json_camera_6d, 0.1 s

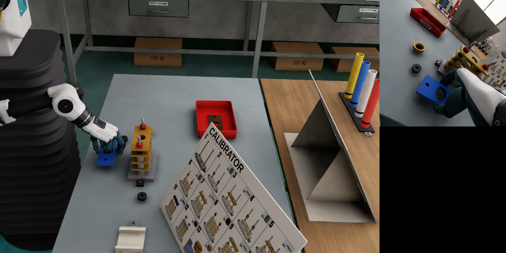R -267 79 1329, -2 81 59, 100 3 0, 46, tips 15 15 125, 24 76 126, 7 76 125, -10 40 60, -21 39 54. Base. Camera 1683, 3 -81 -58
{"arm": {"position": [-0.267, 0.079, 1.329], "rotation": [0.014, -0.586, 0.810, 1.000, 0.028, 0.003], "gripper": 0.046, "thumb": [0.015, 0.015, 0.125], "index": [0.024, 0.076, 0.126], "middle": [0.007, 0.076, 0.125], "ring": [-0.010, 0.040, 0.060], "little": [-0.021, 0.039, 0.054]}, "base": [0.000, 0.000, 0.000]}

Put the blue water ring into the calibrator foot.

{"arm": {"position": [-0.267, 0.058, 1.314], "rotation": [0.014, -0.587, 0.810, 1.000, 0.028, 0.003], "gripper": 0.031, "thumb": [0.017, 0.045, 0.117], "index": [0.023, 0.060, 0.123], "middle": [0.006, 0.062, 0.121], "ring": [-0.010, 0.041, 0.057], "little": [-0.021, 0.039, 0.053]}, "base": [0.000, 0.000, 0.000]}
